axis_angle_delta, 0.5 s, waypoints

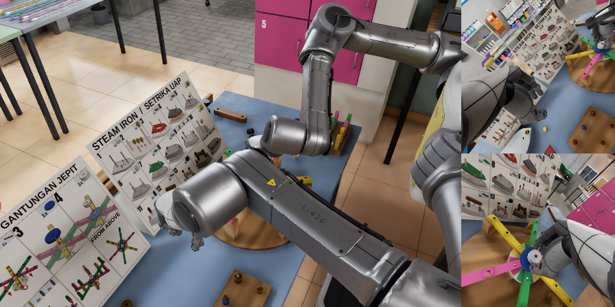R 500 203 121, 0 0 -100, 73 -69 0, 26, tips 15 26 134, 26 69 135, 7 67 135, -11 47 60. L 483 533 244, 0 0 -100, -92 40 0, 32, tips 15 -27 134, 25 -75 135, 7 -75 135, -11 -44 71. Base. Camera 205 849 804, 38 -65 -66, -87 -48 -2

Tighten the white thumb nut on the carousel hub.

right position: 0.0 0.0 0.0; rotation: -0.96 -0.09 0.27 0.1; gripper: 4.7; thumb: -0.1 -0.8 0.0; index: 0.0 1.2 0.0; middle: 0.0 1.4 0.0; ring: 0.0 -0.3 0.7
left position: 0.0 0.0 0.0; rotation: -0.78 0.40 0.47 0.3; gripper: 3.3; thumb: 0.0 0.1 0.0; index: 0.0 0.1 0.0; middle: 0.0 0.0 0.0; ring: 0.0 0.0 0.0
base: 0.0 0.0 0.0
